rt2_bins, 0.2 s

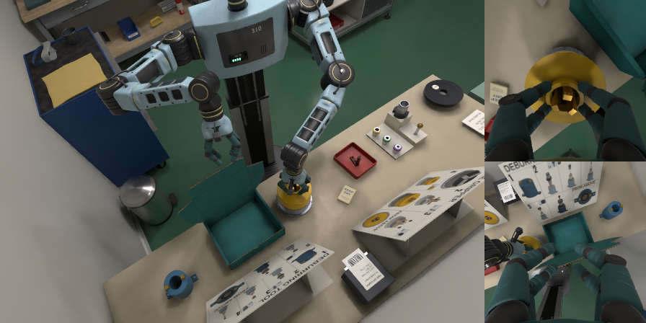R 492 -192 424, 39 -3 -92, -7 -100 0, 25, tips 18 -21 131, 19 21 131, -19 20 131, -19 -20 131. L 514 16 125, 0 0 -100, -52 -85 0, 35, tips 19 25 130, 19 -26 131, -19 -28 131, -19 27 130. Base. Camera 997 -176 1138, -55 3 -84, 27 95 -15

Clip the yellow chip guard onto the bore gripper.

0 128 128 128 128 128 128 198 128 128 128 128 128 128 128 128 128 128 128 128 128 128 122 128 128 128 210 128 128 128 128 128 128 128 128 128 128 128 128 128 128 128
